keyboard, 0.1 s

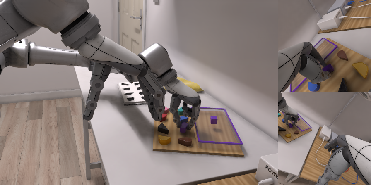R -27 213 445, 0 100 0, 99 0 14, 104, tips 9 -10 133, 25 112 135, 7 113 135, -11 113 131. L 153 402 744, 3 100 -1, -94 3 34, 4, tips 16 -35 134, 17 -64 136, 7 -47 74, -11 -44 66. Base. Camera 1235, 1 37 93, 100 -2 0

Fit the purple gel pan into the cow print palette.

L> a1 r8 w3 e1 x4 middle 0 0 -2 ring 0 -1 -1
